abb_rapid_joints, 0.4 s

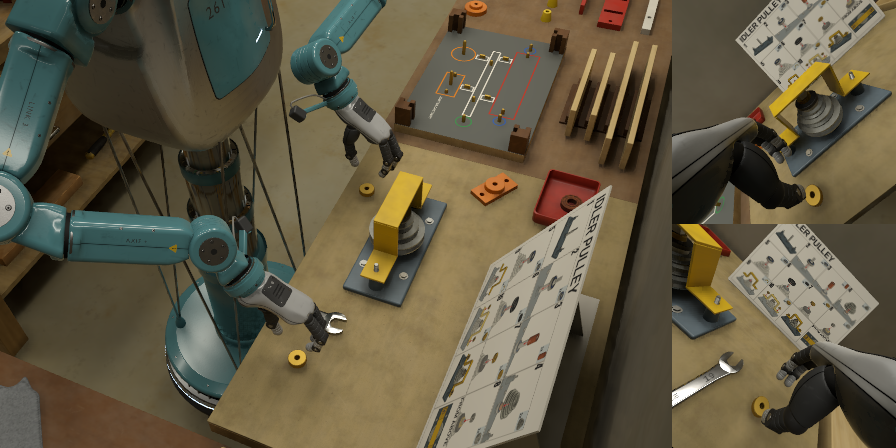R joints -1 62 -32 109 21 -42 50, 378 -359 934, 0 0 -100, 100 1 0, 44, tips 15 17 124, 24 76 125, 6 77 125. L joints 51 19 -97 109 10 -89 97, 352 20 955, -1 0 -100, -100 -2 1, 42, tips 15 -18 125, 24 -76 125, 7 -76 125. Torso joints 489. Base. Camera 728 -898 1899, -30 60 -74, 92 40 -4
T_ROB_R: MoveAbsJ [-1.3,62.3,-31.6,109.5,21.1,-42.5,49.7], vmax, fine, tool0;
T_ROB_R: g_MoveTo 44.4;
T_ROB_R: Set_thumb [15.4,17.1,124.5];
T_ROB_R: Set_index [24.0,76.2,125.3];
T_ROB_R: Set_middle [6.4,76.8,125.0];
T_ROB_L: MoveAbsJ [50.7,18.7,-97.0,108.9,10.4,-89.4,97.3], vmax, fine, tool0;
T_ROB_L: g_MoveTo 42.3;
T_ROB_L: Set_thumb [15.0,-18.3,124.7];
T_ROB_L: Set_index [23.8,-75.6,125.4];
T_ROB_L: Set_middle [6.6,-75.6,125.3];
Set_torso [489.0];
Set_base [0.0,0.0,0.0];

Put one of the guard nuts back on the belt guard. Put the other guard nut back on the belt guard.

T_ROB_R: MoveAbsJ [-1.6,62.3,-31.4,109.0,21.2,-42.2,50.0], vmax, fine, tool0;
T_ROB_R: Set_thumb [15.5,16.9,124.5];
T_ROB_R: Set_index [24.0,76.3,125.3];
T_ROB_R: Set_middle [6.4,76.8,124.9];
T_ROB_L: MoveAbsJ [47.9,20.4,-99.3,107.7,6.2,-86.0,98.3], vmax, fine, tool0;
T_ROB_L: g_MoveTo 44.1;
T_ROB_L: Set_thumb [15.1,-17.2,124.2];
T_ROB_L: Set_index [24.1,-76.1,125.4];
T_ROB_L: Set_middle [6.6,-76.9,125.3];
Set_base [0.0,0.1,0.0];
